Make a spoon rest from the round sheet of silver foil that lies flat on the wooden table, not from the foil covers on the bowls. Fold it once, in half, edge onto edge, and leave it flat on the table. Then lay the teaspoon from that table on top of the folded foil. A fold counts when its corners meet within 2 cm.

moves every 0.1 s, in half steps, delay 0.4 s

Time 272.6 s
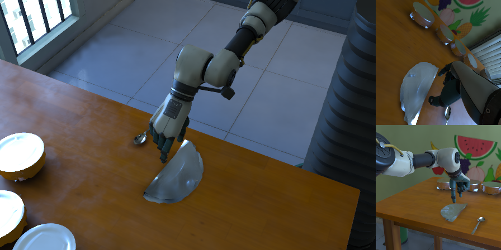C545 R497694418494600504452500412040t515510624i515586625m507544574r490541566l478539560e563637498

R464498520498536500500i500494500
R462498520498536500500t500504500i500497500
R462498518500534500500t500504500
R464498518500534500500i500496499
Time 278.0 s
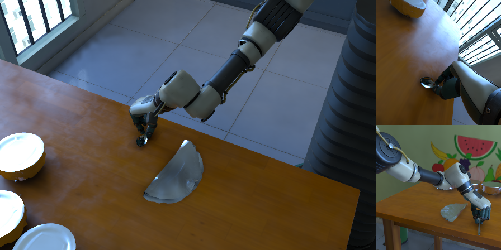C545 R477710446500600500412500547000t515536625i517552625m507544575r490540566l479539560e563637479

R502474500i501492497m500500497r500500497
R502468500m500500497r500500497l500500498
R502456502m500500497r500500497l500500498
R502444500m500500497l500500498
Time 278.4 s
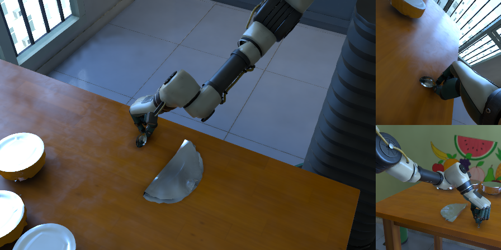C545 R477710446500600500412500547000t515539623i518547624m507544572r490540563l479539557e563637479

R502440500m500500497r500501497l500501498
R504444500m500500497
R502464500m500500497l500501499
R502484500m500501498r499501499l500501499
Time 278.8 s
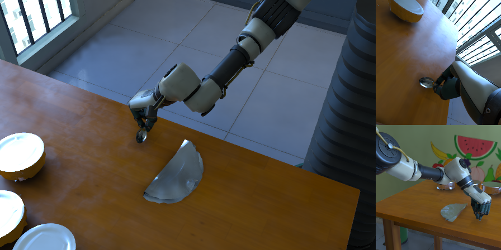C545 R477704447500600500412500547000t515539623i518548624m507544568r490540560l479539554e562637483

hold
Rr499501499l500501499
R506496494498502500500r500502499l500501499
R524498466490510498500
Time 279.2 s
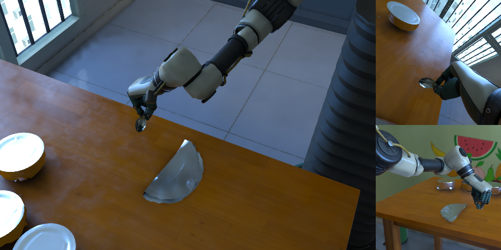C545 R477693447500600500412500547000t514539623i518548624m507544564r491541557l479540552e560636488

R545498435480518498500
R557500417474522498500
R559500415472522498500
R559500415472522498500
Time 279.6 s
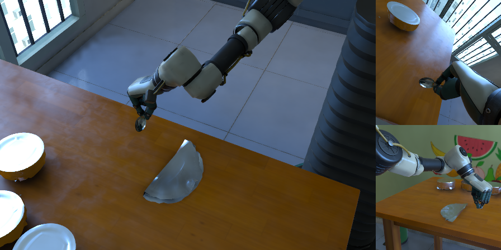C545 R477693446500600500412500548000t514539623i518548624m507545563r490542556l478541551e560636488

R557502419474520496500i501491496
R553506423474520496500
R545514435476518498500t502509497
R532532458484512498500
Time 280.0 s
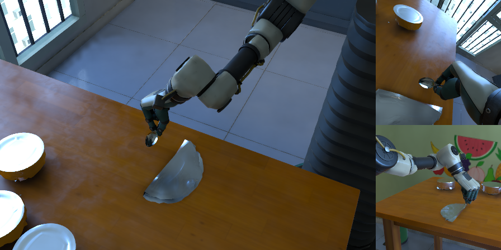C545 R487694430500598482420511559000t514539623i518548625m507545563r490543556l478542551e566639480

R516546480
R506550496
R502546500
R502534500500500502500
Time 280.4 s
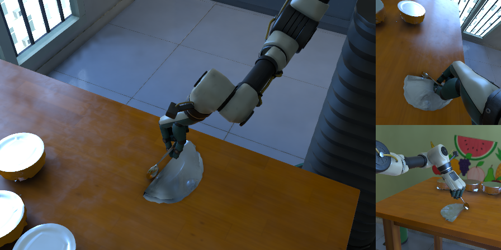C545 R498696413498594465430524567000t514538623i517548624m507545563r490543556l478542551e573642472

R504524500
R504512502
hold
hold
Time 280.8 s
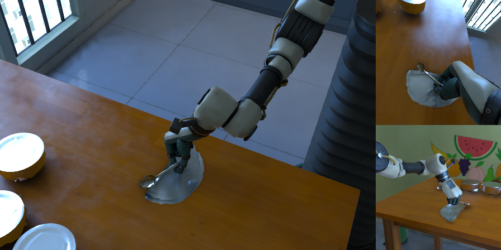C545 R500706411498593462431526568000t514538623i517548624m507545563r490543556l478542551e575642468

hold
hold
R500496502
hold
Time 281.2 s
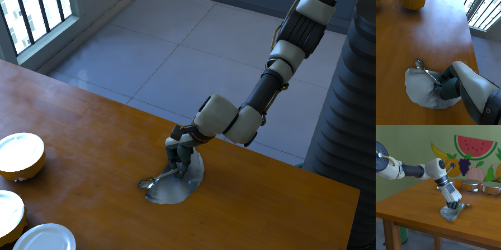C545 R500710411498593462431526568000t514538623i517548624m507545563r490543556l478542551e576641467

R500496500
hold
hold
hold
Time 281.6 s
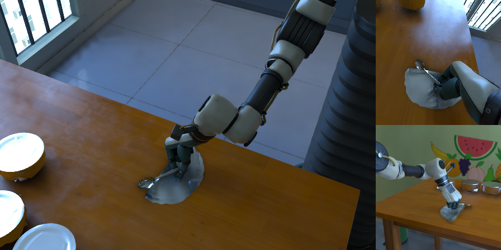C545 R500710411498593462431526568000t514538623i517548624m507545563r490543556l478542551e576641467

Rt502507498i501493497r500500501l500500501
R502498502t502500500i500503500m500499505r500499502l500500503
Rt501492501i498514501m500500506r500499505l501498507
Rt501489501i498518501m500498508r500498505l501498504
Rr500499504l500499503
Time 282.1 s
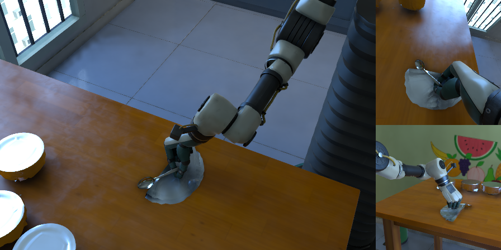C545 R500710411498593462431526568000t514538623i517548624m507545563r490543556l478542551e576641467

R502498500i499511501m500499504l500500502
Ri499508501r500500502
Ri499508501m499501502r500500502
R502490502t500499500i498509501r500500502l500500501
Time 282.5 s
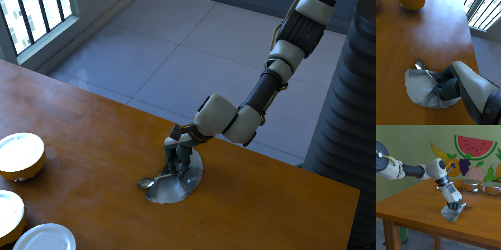C545 R500710411498593462431526568002t515533624i516557625m507544569r490542560l479540556e576641467

R502472502t500499500i498510501r500500502l500500501
R500460500t500497500i499507500
R500456498502504502500i500501500
R498458494508510504500i501497500r500499501
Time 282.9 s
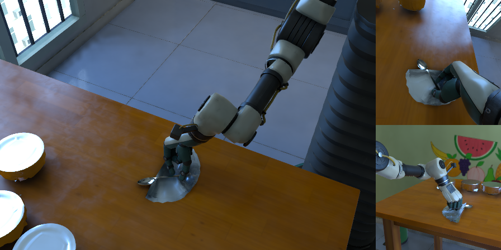C545 R500710411498593462431526568010t515528624i516563624m507543573r490541563l478540558e575641467

R494462490514516506500l501499501
R492468490518520506500r500499501
R490468490518524508500
R492474492514518506500
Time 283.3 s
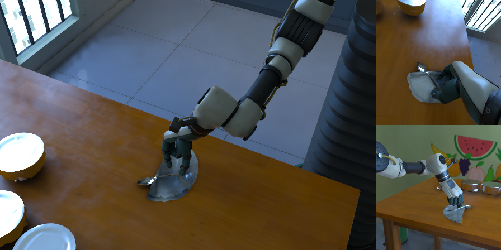C545 R499703411497593463432525569018t515525624i515573625m506544574r490541565l478540559e575642469

R498484496508510504500
R502494502502502502500
hold
hold
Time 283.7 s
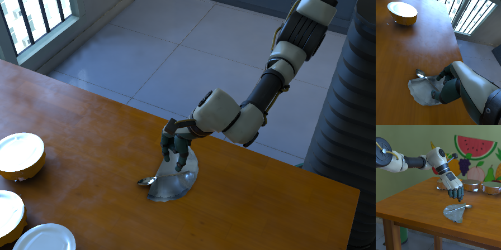C545 R497697409488596475441514580017t515525624i515570625m506544574r490540566l479539560e574638459

Rt500499500i500501500m500500501
Rt500491502i501511502m500501510
Rt500478502i503522502m499509532
R502496500t500470500i505527500m498537548
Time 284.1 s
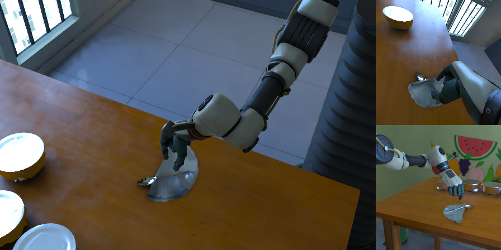C545 R496695409486597478444510582017t515525624i515570625m506544574r490540566l479539560e574637456

Rt500472497i506522498m500559540
Ri506516497m501546521
Rm502529503
Rm501513499
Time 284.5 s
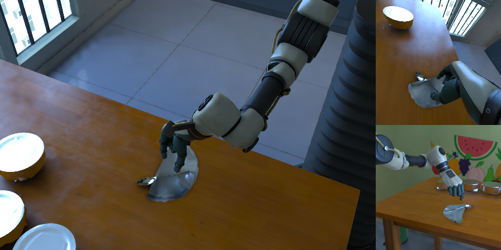C545 R496695409486597478444510582031t515516626i516580628m506544586r490540566l479539560e574637456

hold
R498498500502506500500t500513501i500491500m500489499
R490500500510516498500t500516501i500488500m500488500
R484500498516524496500i500489500m500488500
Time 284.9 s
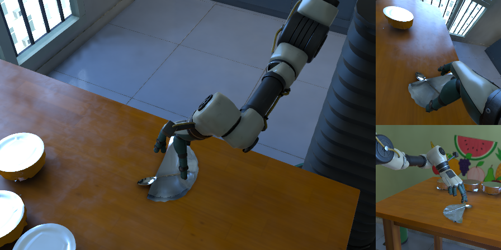C545 R496695409486597478444510582096t515489623i523604625m506598626r490540566l479539560e574637456

R484498498514524496500t500511500i500489500m500488500
R488500500512520496500t500513500i500487500m500488500
R492498502508516496500t500514500i500488500m500488500
R498494502506510498500t500512500i500489500m500488500
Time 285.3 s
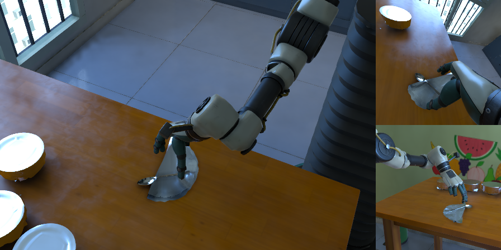C545 R495696409485597482448508585082t515499625i524596626m506595625r490540566l479539560e572634452

Rt500510500i500488500m500488500
Rt500509500i500488500m500488500
Rt500509500i500488500m500489500
Rt500508500i500494500m500495500
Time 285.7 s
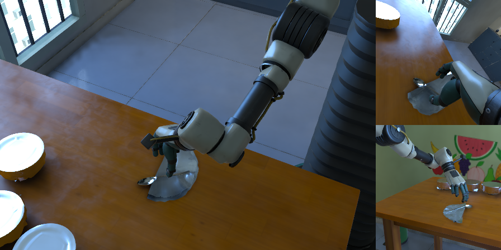C545 R492697409487599492462502592053t515514624i524581625m506582625r490540566l479539560e565619438

Rt500503500i500496500m500495500
Rm500499500
R504494502t501500500e502512506
Rt501503499i500498499m500499499e504532516
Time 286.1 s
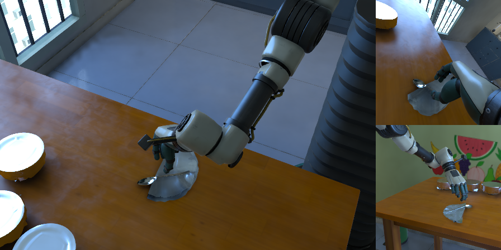C545 R491697409487599494464501593027t515525624i524567626m506568625r490540566l479539560e564614434

Rt500501500i500499500m500499500e506548524
Rt500501500e506556524
R502494502i500501500e504560524
Re502560520
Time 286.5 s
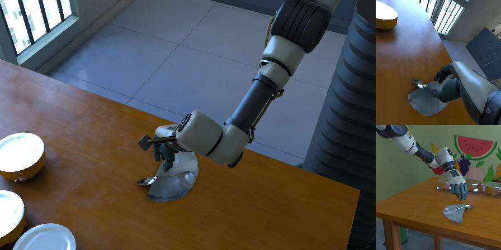C545 R492697409487599494464501593020t515528625i524564626m506564625r490540566l479539560e564615435

Re500558518
Re500556514
Re498550512
Re496544508
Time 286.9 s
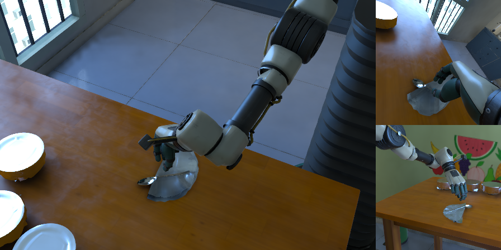C545 R492697409487599494464501593018t515530624i524563625m506563625r490540566l479539560e566626440

Re496536506
Re496528504
R502498500
Re498508500
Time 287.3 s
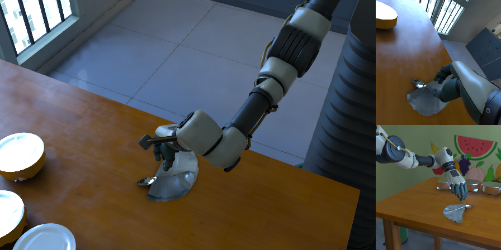C545 R492697409487599494463501593018t515530624i524563625m506563625r490540566l479539560e566638443

hold
hold
hold
R504496502
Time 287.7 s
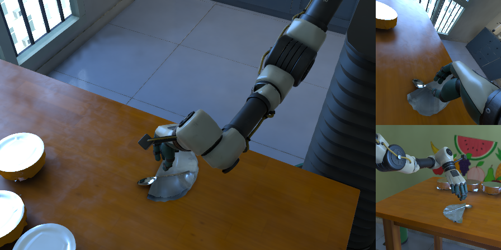C545 R492697409487599494463501593018t515530624i524563625m506563625r490540566l479539560e566645444

hold
R504512502500502500500
R504538502502506500500
R504552502502506500500
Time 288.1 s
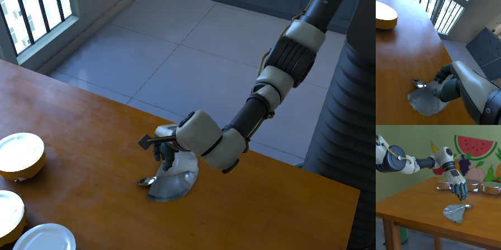C545 R492696409487599494463501593018t515530624i524563625m506563625r490540566l479539560e566645444

R504544500500504500500
R502532500500502500500
R502522502
R502514502
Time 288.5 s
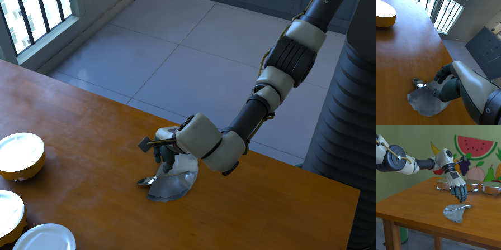C545 R492700410487599495465500594018t515530624i524563625m506563625r490540566l479539560e566645443

hold
hold
R504496502
hold
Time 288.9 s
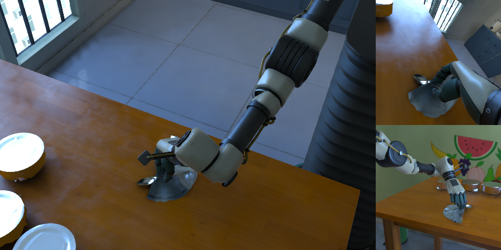C545 R492709409487599496467500594018t515530624i524563625m506563625r490540566l479539560e565641439

hold
Rt500501500m500499500
Rt500505500i500496500m500495500
hold
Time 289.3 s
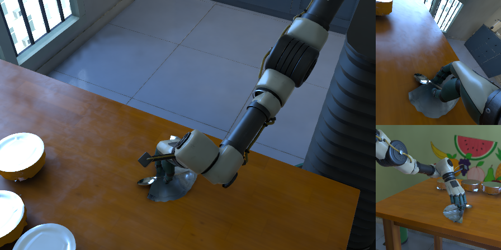C545 R492710410487599496467500594018t515530624i524563625m506563625r490540566l479539560e565641439

Rt500505500m500495500
Rt500505500i500496500m500495500
Rt500504500i500496500m500495500
Rt500505500i500496500m500495500
Rt499500500i500496501m500499500
